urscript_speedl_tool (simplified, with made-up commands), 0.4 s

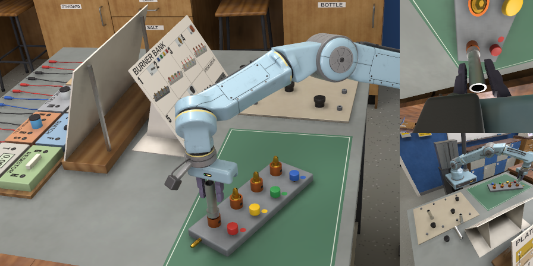R -71 750 979, 0 100 0, 88 0 -47, 31. Base. Camera 860, -6 52 85, 99 11 0

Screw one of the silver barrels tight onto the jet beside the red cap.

speedl(in_tool([-0.009, 0.002, -0.002, -0.01, 0.01, -0.73]), a=5)
rq_move(145)
set_base([0.000, 0.000, 0.000])
